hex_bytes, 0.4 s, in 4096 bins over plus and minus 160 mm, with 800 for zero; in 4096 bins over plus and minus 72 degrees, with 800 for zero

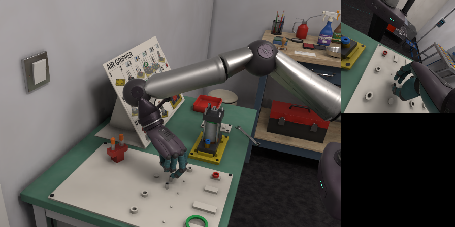R 35 553 733, 0 100 0, 82 0 -58, 15, tips 15 33 124, 23 64 125, 6 62 125, -10 40 65, -21 39 59. Base. Camera 588, 3 46 89, 100 -6 0

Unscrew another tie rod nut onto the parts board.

A9E7983C48057FDC09E8F8018427EC7F97DF7FA8017DB7F67FC7FE7E77FA8067E0800800800
